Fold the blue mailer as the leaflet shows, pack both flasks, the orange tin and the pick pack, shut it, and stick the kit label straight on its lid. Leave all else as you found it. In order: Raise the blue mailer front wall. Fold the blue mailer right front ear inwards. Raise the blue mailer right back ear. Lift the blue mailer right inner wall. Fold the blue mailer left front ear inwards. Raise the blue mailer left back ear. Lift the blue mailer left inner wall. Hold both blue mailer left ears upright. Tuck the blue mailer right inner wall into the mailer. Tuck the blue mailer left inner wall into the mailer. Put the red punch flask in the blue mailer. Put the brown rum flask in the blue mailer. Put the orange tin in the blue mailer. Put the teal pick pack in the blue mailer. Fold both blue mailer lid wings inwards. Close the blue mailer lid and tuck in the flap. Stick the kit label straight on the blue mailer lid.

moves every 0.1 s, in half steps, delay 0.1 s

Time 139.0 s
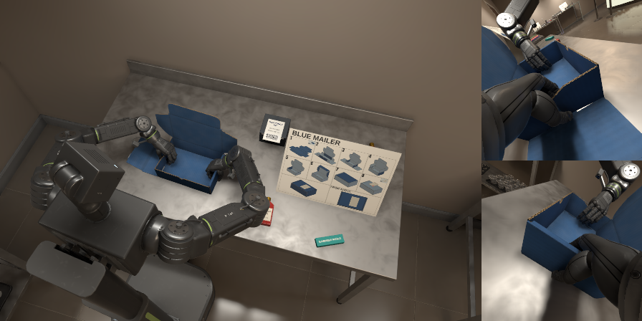C560 R475861432493598481406500534018t512524605i517553605m503558605r490553602l476554592e513792368 L421859452499597474406508534016t512477604i518450605m504448605r490448603l476455592e346793433

L497504503505500515500t500495500i500505500m500505500r500506500
L499502504504500512500t500495500i500506500m500505500r500506499
L497502503504500512500t500495500m500505500r500505499
L497502501504500512500t500495500m500505500
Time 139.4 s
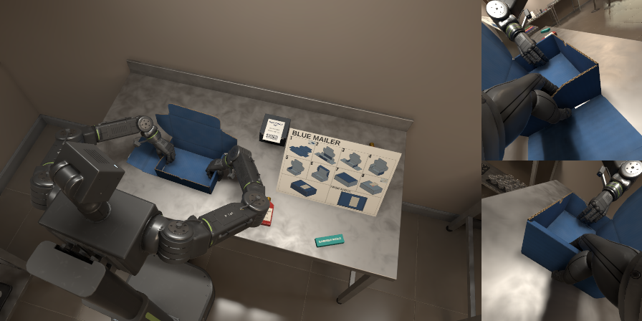C560 R475861432492598481406500534018t512524605i517553605m503558605r490553602l476554592e513792368 L420860452492597477406500534004t512471604i518456606m504454605r490455602l476457592e347792434

L497502503506500513500
L499502502505500515500t502486495i499509497m500503498r500505500l501504500
L499502502505500515500t504472486i498517492m500506495
L502500501504500512500t506464477i497522488m501509494
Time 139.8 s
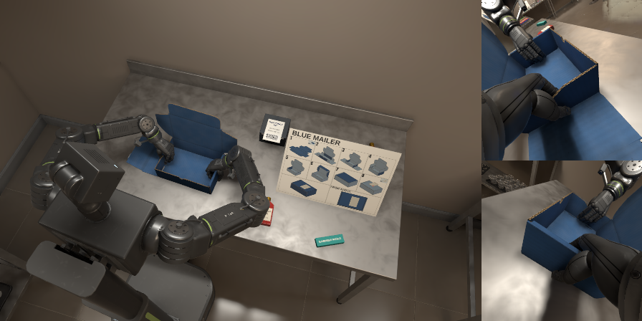C560 R475861432493598481406500534018t512524605i517553605m503558605r490553602l476554592e513792368 L419860453484597480406492534000t513468605i518457606m503457605r490460602l477459592e348791435

L502500501503500510500t505466478l500501500
Lt505466479i497524487m501512494
hold
hold
